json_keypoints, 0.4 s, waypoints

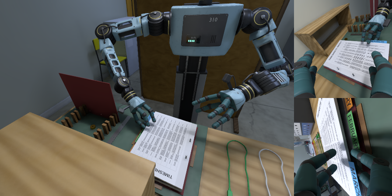R 450 -225 57, 48 65 -59, -35 -48 -80, 28, tips 18 -21 131, 19 23 131, -19 25 131, -19 -21 131. L 497 -11 184, 36 -85 -39, -91 -24 -33, 112, tips 18 66 131, 19 -66 131, -19 -66 131, -19 66 131. Base. Camera 901 -129 519, -80 -17 -57, -18 98 -5
{"right": {"points": [392.7, -302.7, 128.5, 458.4, -213.5, 76.5, 441.6, -236.6, 37.9], "thumb": [18.4, -20.9, 131.2], "index": [18.6, 23.4, 130.7], "middle": [-18.6, 25.4, 130.6], "ring": [-18.6, -20.8, 130.9]}, "left": {"points": [453.9, 90.9, 230.3, 436.9, -26.7, 162.4, 557.3, 4.7, 205.5], "thumb": [18.3, 65.7, 131.4], "index": [18.6, -65.9, 131.3], "middle": [-18.6, -65.9, 131.3], "ring": [-18.6, 66.3, 131.2]}, "base": [0.0, 0.0, 0.000]}

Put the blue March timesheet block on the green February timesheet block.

{"right": {"points": [370.0, -308.1, 154.6, 426.7, -230.4, 79.0, 405.0, -260.0, 47.7], "thumb": [18.4, -22.9, 131.2], "index": [18.6, 22.7, 131.2], "middle": [-18.6, 30.1, 131.5], "ring": [-18.6, -22.9, 130.9]}, "left": {"points": [453.9, 90.4, 230.5, 436.9, -27.1, 162.4, 557.3, 4.2, 205.6], "index": [18.6, -65.5, 131.6], "middle": [-18.6, -65.5, 131.5], "ring": [-18.6, 66.2, 131.2]}, "base": [0.0, -0.2, 0.000]}
